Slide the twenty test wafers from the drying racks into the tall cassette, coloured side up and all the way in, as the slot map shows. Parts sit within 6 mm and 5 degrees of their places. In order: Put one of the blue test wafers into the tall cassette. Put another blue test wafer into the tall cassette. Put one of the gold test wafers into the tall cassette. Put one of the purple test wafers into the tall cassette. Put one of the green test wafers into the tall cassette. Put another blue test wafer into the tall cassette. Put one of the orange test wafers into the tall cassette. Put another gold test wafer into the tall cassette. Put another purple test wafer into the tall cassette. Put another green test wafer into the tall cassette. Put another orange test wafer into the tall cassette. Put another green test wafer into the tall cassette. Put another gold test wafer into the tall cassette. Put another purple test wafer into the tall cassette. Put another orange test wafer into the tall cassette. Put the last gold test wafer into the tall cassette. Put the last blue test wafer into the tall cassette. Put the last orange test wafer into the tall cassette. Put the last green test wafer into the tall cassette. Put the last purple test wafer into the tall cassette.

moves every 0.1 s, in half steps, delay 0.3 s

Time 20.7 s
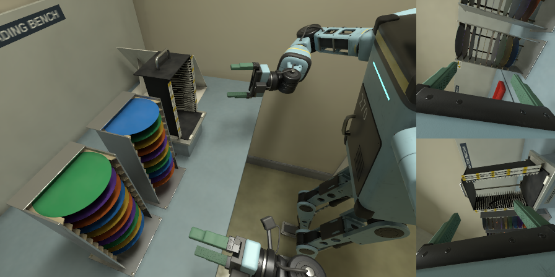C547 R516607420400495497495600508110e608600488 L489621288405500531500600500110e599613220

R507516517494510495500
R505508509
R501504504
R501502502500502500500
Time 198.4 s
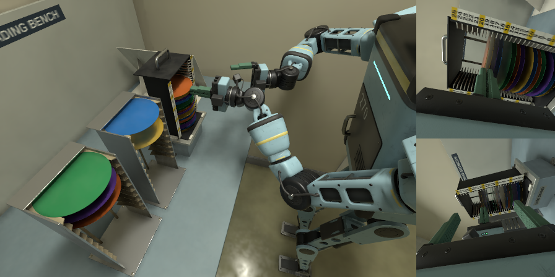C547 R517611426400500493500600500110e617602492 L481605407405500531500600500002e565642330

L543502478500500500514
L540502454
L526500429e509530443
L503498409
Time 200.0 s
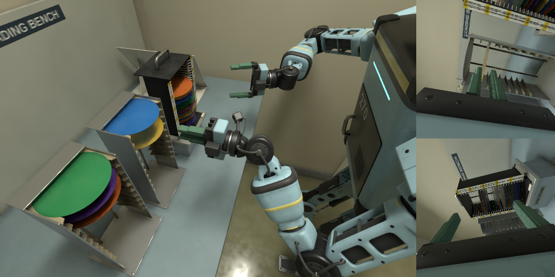C547 R517611426400500493500600500110e617602492 L474604352405500531500600500016e562648283

L461502516
L468502512
L479500507
L490502503
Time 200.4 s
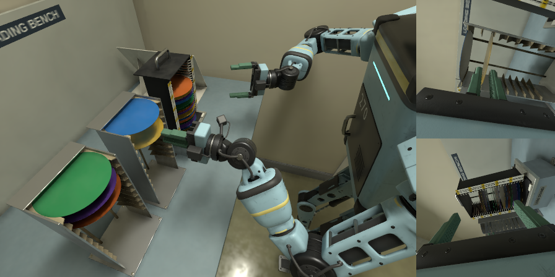C547 R517611426400500493500600500110e617602492 L464604352405500531500600500016e557646286

hold
L500500500
hold
L500500500500500500484
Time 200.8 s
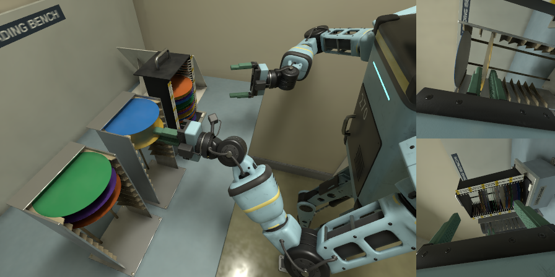C547 R517611426400500493500600500110e617602492 L460604354405500531500600500016e556645287

hold
hold
hold
hold
hold
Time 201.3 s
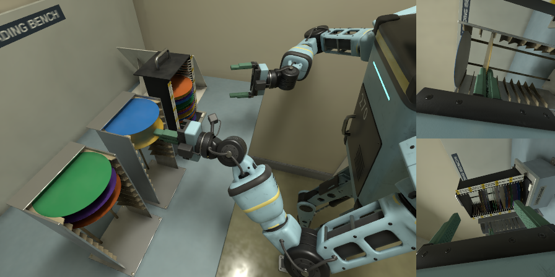C547 R517611426400500493500600500110e617602492 L460604354405500531500600500000e556645287

L508498498
L515496495
L531496490
L541498485
L550500484
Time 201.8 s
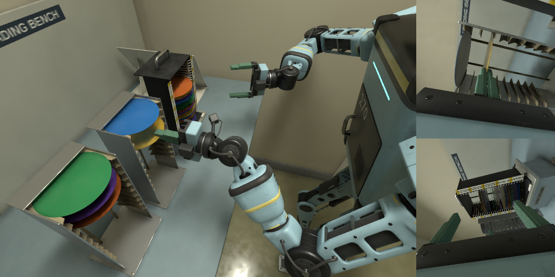C547 R517611426400500493500600500110e617602492 L462604353405500531500600500000e556645286

L552498486
L558500484
L563502480
L567504479
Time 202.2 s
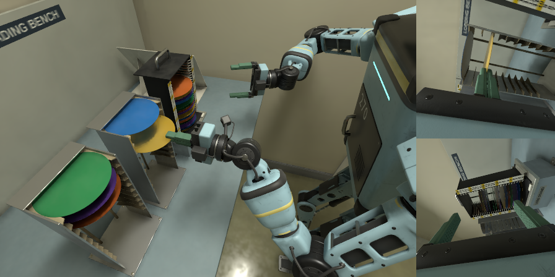C547 R517611426400500493500600500110e617602492 L470604351405500531500600500000e560647283

L569504478
L572502488
L575498504
L568498535
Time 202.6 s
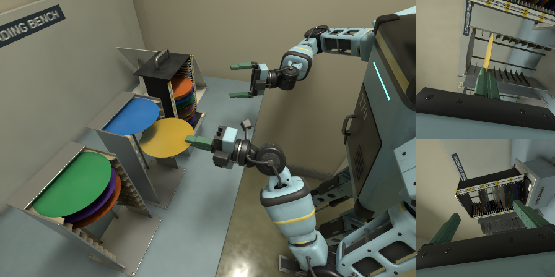C547 R517611426400500493500600500110e617602492 L484604346405500531500600500000e568651278

L557496562
L545490582
L536484596
L531476599
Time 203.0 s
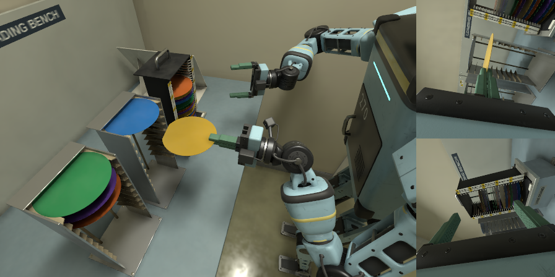C547 R517611426400500493500600501110e617602492 L499604350405500531500600500000e577655279

L529470600
L531474597
L527482594
L514490592
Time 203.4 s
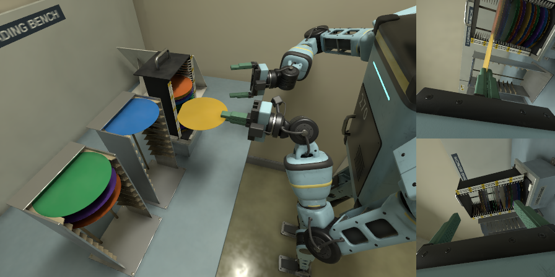C547 R517611426400500493500600500110e617602492 L507600370405500531500600500000e577657300

L499494590
L473498574e462468539
L451498551e442466516
L442500529
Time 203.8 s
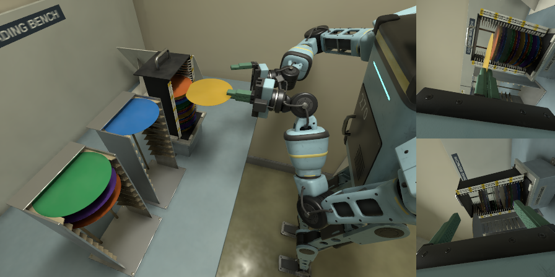C547 R517611426400500493500600500110e617602492 L511597393405500531500600500000e577652324

L449502518
L466500511
L478500505
L488500502
